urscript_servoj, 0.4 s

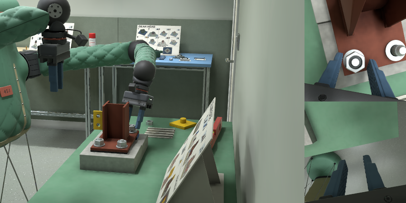R joints 125 71 -99 103 -73 111 26, 658 -520 335, 0 0 -100, 14 -99 0, 28. L joints 98 28 -93 102 -71 71 -36, 726 -76 101, -11 -35 -93, -96 30 0, 43. Torso joints 552. Camera 1267 -1611 602, -28 93 -24, 96 29 2
servoj([2.1866, 1.2436, -1.7216, 1.7927, -1.2795, 1.9408, 0.4453]) # right
rq_move(190) # right
servoj([1.7080, 0.4972, -1.6314, 1.7794, -1.2388, 1.2380, -0.6337]) # left
rq_move(156) # left
set_torso([0.552])

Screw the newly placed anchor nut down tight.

servoj([2.1851, 1.2448, -1.7224, 1.7941, -1.2807, 1.9389, 0.4450]) # right
servoj([1.7502, 0.5138, -1.6806, 1.8446, -1.3391, 1.1408, -0.2520]) # left
set_torso([0.553])
